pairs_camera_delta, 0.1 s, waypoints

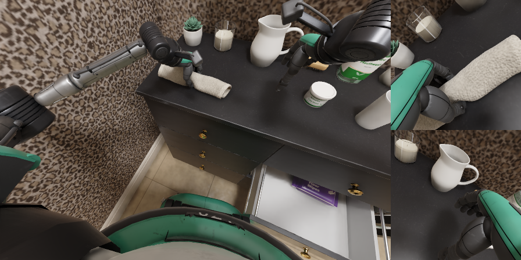R 241 -154 403, -9 35 93, 41 -84 36, 83, tips 15 -2 125, 21 95 126, 4 95 126, -13 96 122, -27 94 107. L -7 -177 546, 9 51 85, -54 74 -39, 22, tips 16 -31 124, 21 -66 125, 4 -70 124, -12 -65 121, -28 -67 109. Base. Head 12 52. Camera 1253, -3 -49 -87

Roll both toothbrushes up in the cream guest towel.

R: position x=-1 y=+0 z=+0 rotation rx=-0.1 ry=-0.3 rz=+0.1 grip=-1 thumb thumb_x=+0 thumb_y=+0 thumb_z=+0 index index_x=+0 index_y=+0 index_z=+0 middle middle_x=+0 middle_y=+0 middle_z=+0 ring ring_x=+0 ring_y=+0 ring_z=+0 little little_x=-1 little_y=+2 little_z=-1 | L: position x=-1 y=-3 z=+2 rotation rx=+0.1 ry=+1.7 rz=+3.0 grip=-1 thumb thumb_x=+0 thumb_y=-1 thumb_z=+0 index index_x=+0 index_y=+2 index_z=+0 middle middle_x=+0 middle_y=+1 middle_z=+1 ring ring_x=+0 ring_y=+1 ring_z=+0 little little_x=+0 little_y=+1 little_z=+0 | base forward=+0 left=+0 turn_left=+0.0 | head pan=-0.4 tilt=-0.1
